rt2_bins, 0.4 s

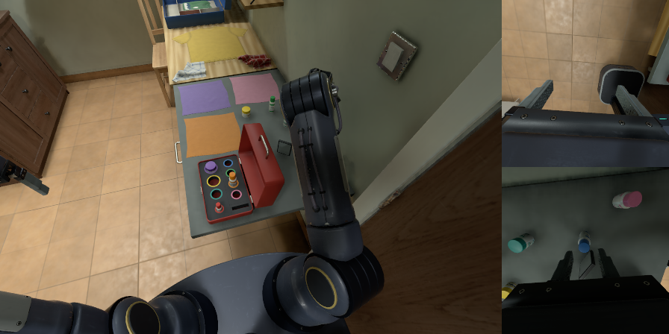R 580 -384 903, 0 0 -100, -100 0 0, 42. L 419 459 1073, 0 0 -100, 0 -100 0, 110. Base. Head -15 55. Camera 43 -18 1534, 55 -15 -82, -26 -97 0

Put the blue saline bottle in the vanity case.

0 129 128 124 128 128 128 157 128 128 128 128 128 128 0 128 128 128 128 128
